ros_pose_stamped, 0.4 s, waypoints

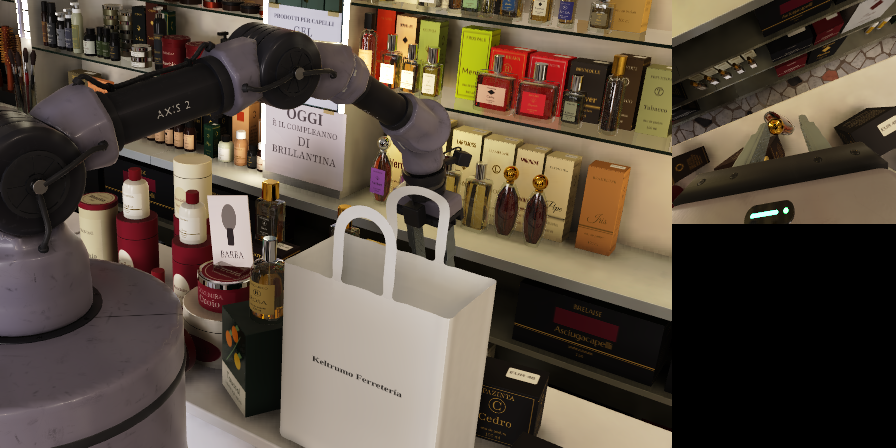R 402 -597 197, 16 -23 -96, -81 -59 0, 51. Camera -820 -169 780, 91 -19 -38, -18 -98 5
pose: {position: {x: 0.4018, y: -0.5967, z: 0.1971}, orientation: {x: 0.881, y: -0.451, z: 0.125, w: 0.065}}
gripper: {position: 0.0513}

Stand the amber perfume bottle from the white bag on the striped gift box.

pose: {position: {x: 0.4155, y: -0.5870, z: 0.1648}, orientation: {x: 0.898, y: -0.424, z: 0.104, w: 0.050}}
